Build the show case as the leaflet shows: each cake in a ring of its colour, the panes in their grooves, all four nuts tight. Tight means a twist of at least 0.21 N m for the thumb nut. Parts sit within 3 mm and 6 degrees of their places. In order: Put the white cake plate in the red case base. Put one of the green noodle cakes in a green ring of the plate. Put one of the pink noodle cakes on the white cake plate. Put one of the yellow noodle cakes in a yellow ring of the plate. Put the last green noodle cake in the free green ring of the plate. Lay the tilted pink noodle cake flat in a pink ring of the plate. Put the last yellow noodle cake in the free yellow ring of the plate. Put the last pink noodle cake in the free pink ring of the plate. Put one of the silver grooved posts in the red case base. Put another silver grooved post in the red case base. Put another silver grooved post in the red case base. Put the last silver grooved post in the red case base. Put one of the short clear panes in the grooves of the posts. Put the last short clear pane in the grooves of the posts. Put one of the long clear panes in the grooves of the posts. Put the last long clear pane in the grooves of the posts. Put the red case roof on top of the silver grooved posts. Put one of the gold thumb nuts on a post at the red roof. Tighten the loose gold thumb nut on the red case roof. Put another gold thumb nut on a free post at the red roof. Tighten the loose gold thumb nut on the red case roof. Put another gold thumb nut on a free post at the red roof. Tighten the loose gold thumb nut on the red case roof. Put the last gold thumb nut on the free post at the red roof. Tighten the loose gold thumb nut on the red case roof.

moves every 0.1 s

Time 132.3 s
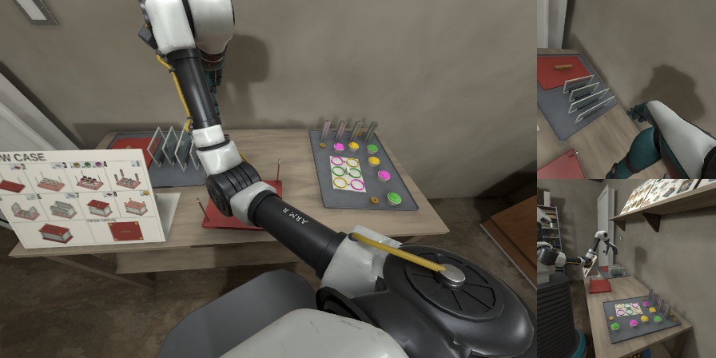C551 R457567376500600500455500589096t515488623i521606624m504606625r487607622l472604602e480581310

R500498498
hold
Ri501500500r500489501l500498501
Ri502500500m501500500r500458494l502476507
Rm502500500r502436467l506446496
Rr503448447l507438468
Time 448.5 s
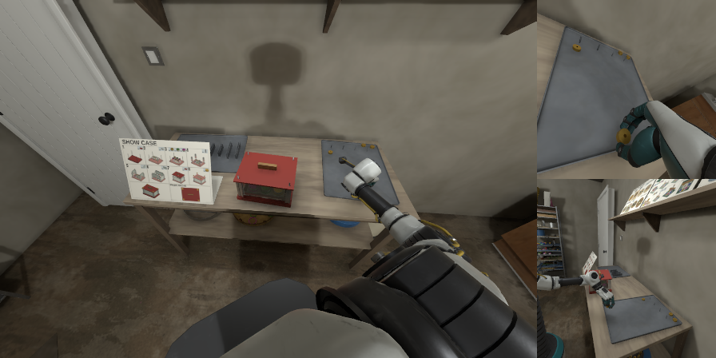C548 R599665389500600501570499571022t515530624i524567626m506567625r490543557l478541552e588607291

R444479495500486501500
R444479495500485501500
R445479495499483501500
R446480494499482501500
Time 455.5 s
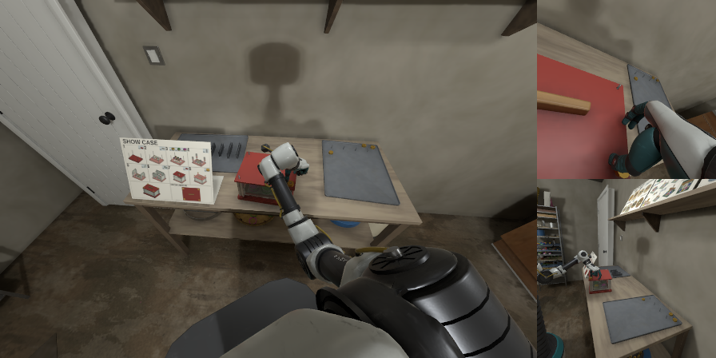C548 R524647389500600500561500579052t521512624i524579625m506579625r490541565l478539559e529628297

R516497496t494510499
R514498490t491507500
R509499486t489501500
R502500484t492497500
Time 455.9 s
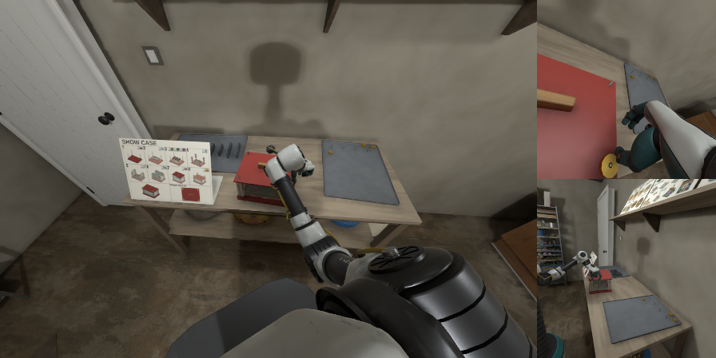C548 R528647386500600500561500579042t513522623i524579625m506579625r490541565l478539559e533629295

R497499485t495494500
R492498488t498494501
R488499491t503495501
R486499497t505496501
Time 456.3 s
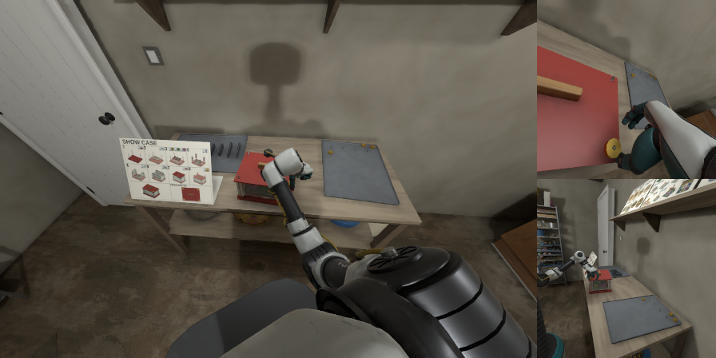C547 R525647382500600500561500579047t509516624i524579625m506579625r490541565l478539559e532631292

R486499502t506497500
R488498507t508498500
R491498511t509500500
R496498514t509504500
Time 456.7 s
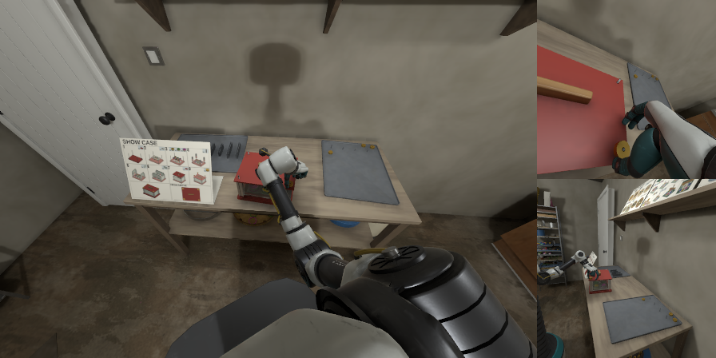C547 R522647385500600500561500580057t514507624i524579625m506579625r490541565l478539559e527630294

R501498515t508507500
R507498513t504510500
R511497509t501511500
R514497503t497509500
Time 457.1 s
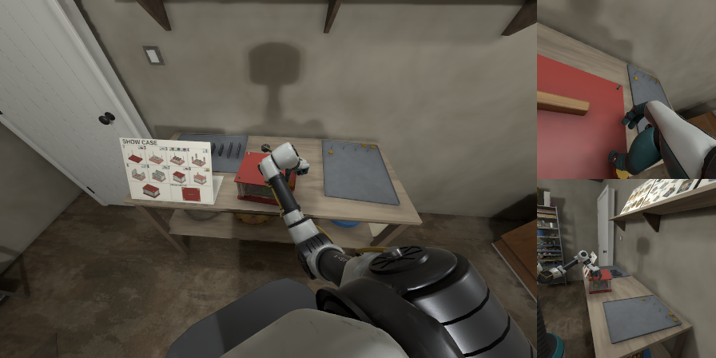C548 R524647389500600500561500579049t523514624i524579625m506579625r490541565l478539559e529628297

R514497496500500500500t495506500
R512498490t493503500
R508499486t492499500
R502499484t491495501
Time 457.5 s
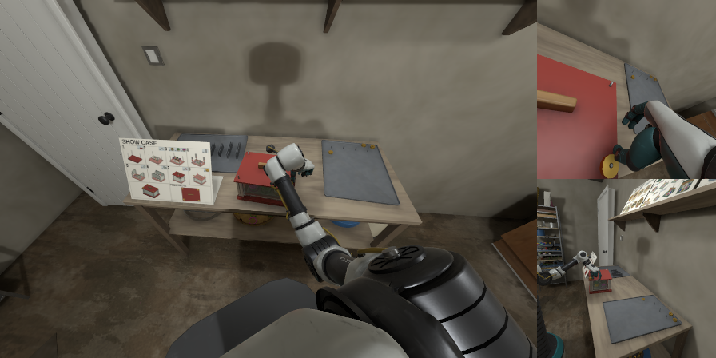C548 R528646386500600500561500579039t518525623i524579625m506579625r490541565l478539559e533629295

R497499484t492492501
R491499487t494489501
R488499490t498488501
R486499495t501488501
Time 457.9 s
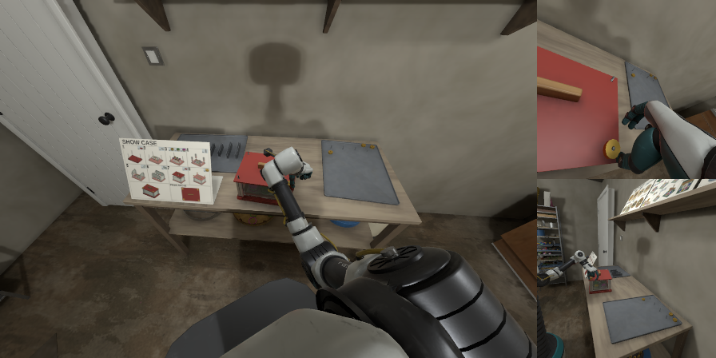C547 R526646382500600500561500579047t509517624i524579625m506579625r490541565l478539559e531630292

R486499501t504492500
R489499507t505495500
R493499511t505499500
R498499513t505502500
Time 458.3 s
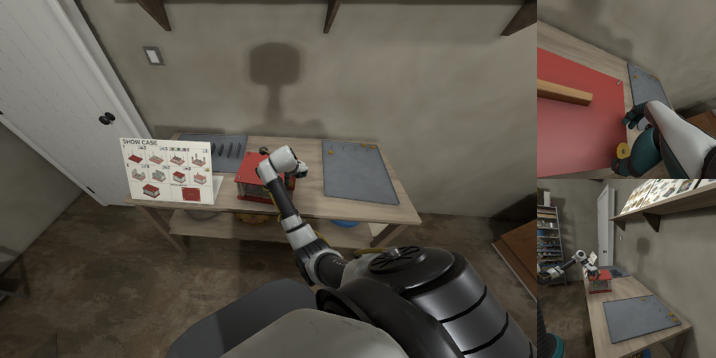C547 R522646385500600499561500579059t513505624i524579625m506579625r490541565l478539559e527629294

R502499513t504506500
R507498511t503509500
R511498508t501513500
R514498503t498514500
